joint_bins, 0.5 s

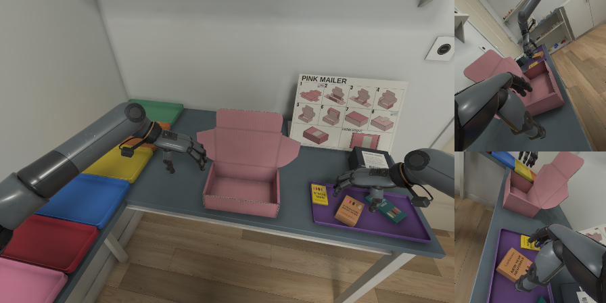R joints 41 75 -50 94 107 -50 -44, 584 -310 858, 0 0 -100, 51 86 0, 84, tips 16 -4 123, 28 97 125, 6 97 124, -17 97 121. L joints 34 58 -26 97 101 -69 -49, 582 207 923, 4 -16 -99, -23 96 -16, 80, tips 17 2 124, 28 -95 125, 6 -95 125, -17 -95 121. Torso joints 639. Base. Head 9 41. Camera 134 13 1402, 74 11 -66, 15 -99 0

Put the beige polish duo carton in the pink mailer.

126 127 127 124 127 130 127 222 128 128 128 128 128 128 128 128 128 128 128 128 126 130 131 126 131 127 125 212 128 128 128 128 128 128 128 128 128 128 128 128 128 128 128 128 128 128
